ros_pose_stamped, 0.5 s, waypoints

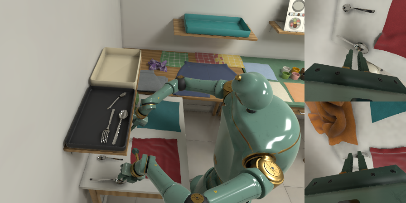R 651 -145 71, 50 12 -86, -87 7 -49, 16. L 645 160 71, 56 -11 -82, -83 -9 -55, 16. Base. Camera 529 648 1028, 0 -74 -68, -100 -5 5
right_pose: {position: {x: 0.6510, y: -0.1454, z: 0.0709}, orientation: {x: -0.670, y: 0.693, z: -0.134, w: 0.230}}
right_gripper: {position: 0.0157}
left_pose: {position: {x: 0.6455, y: 0.1599, z: 0.0708}, orientation: {x: -0.694, y: 0.655, z: -0.253, w: 0.160}}
left_gripper: {position: 0.0157}
base: {forward: 0.0000, left: 0.0000, turn_left: 0.000}

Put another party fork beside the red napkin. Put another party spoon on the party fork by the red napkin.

right_pose: {position: {x: 0.6503, y: -0.1451, z: 0.0710}, orientation: {x: -0.670, y: 0.693, z: -0.134, w: 0.231}}
left_pose: {position: {x: 0.6451, y: 0.1600, z: 0.0711}, orientation: {x: -0.694, y: 0.655, z: -0.254, w: 0.159}}
base: {forward: 0.0099, left: 0.0000, turn_left: 0.000}
